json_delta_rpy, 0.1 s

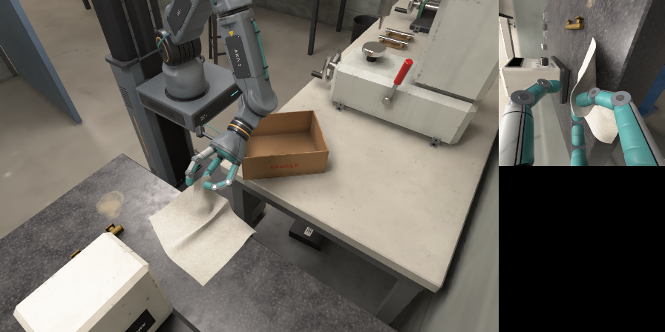R 474 -346 176, 0 -89 -46, 35 43 -83, 23, tips 0 -43 147, 6 -4 131, -8 -3 132. Camera 866 -655 771, -43 53 -73, 80 60 -3

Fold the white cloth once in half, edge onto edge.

{"arm": {"position": {"x": 4.4, "y": 0.0, "z": 0.8}, "rotation": {"roll": 0.2, "pitch": 2.0, "yaw": 1.1}, "grip": 0.17}}
